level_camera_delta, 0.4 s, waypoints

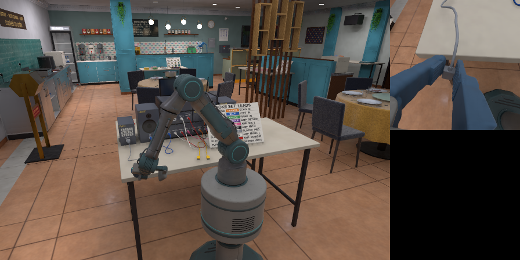R -288 676 1096, -31 66 68, 95 24 20, 19. Base. Camera 1511, 0 36 93, 100 1 0

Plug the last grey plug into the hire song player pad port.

R503455507495527519481
